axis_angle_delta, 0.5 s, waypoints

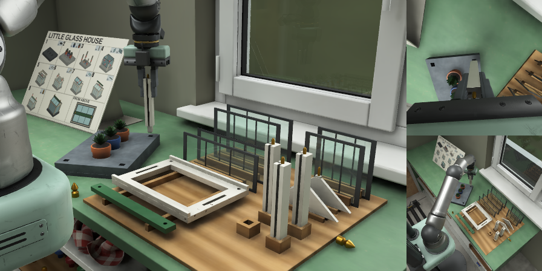R 597 368 932, 0 0 -100, 56 -83 0, 19. Camera -117 -582 1209, 66 68 -32, 72 -69 0

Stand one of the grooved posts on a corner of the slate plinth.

position: 0.0 0.0 -1.4; gripper: 0.0
